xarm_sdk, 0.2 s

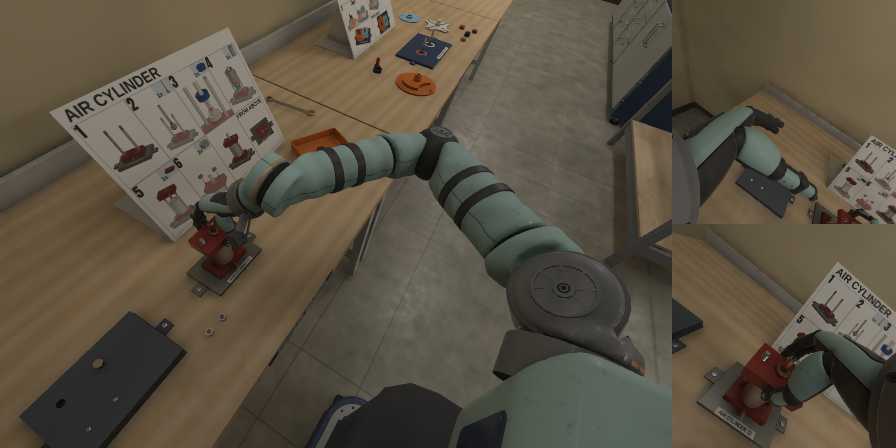R 569 -159 112, 10 20 -98, 99 2 10, 45, tips 13 12 104, 18 69 105, 3 69 105. L 481 153 353, 52 -74 -43, -70 -66 28, 81, tips 13 10 103, 18 -89 104, 3 -89 105. Base. Camera 255 17 596, 24 -54 -81, -85 -52 10
right.set_servo_cartesian([569.2, -158.7, 112.1, 174.0, -11.3, 92.5])
right.set_gripper_position(472)
right.move_thumb(13.1, 11.6, 104.4)
right.move_index(18.1, 68.9, 105.2)
right.move_middle(3.4, 69.0, 105.3)
left.set_servo_cartesian([481.1, 153.4, 353.1, 147.3, -59.4, -17.9])
left.set_gripper_position(850)
left.move_thumb(12.7, 10.3, 103.3)
left.move_index(17.8, -89.0, 104.3)
left.move_middle(3.4, -89.5, 105.3)
base.move(0.0, 0.0, 0.0)

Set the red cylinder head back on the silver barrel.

right.set_servo_cartesian([569.3, -158.8, 111.5, 174.1, -11.2, 92.5])
right.set_gripper_position(516)
right.move_thumb(13.3, 9.3, 104.7)
right.move_index(17.7, 71.8, 105.3)
right.move_middle(3.4, 71.6, 105.5)
left.set_servo_cartesian([481.1, 153.1, 353.1, 147.3, -59.4, -17.9])
base.move(0.1, -0.1, 0.0)
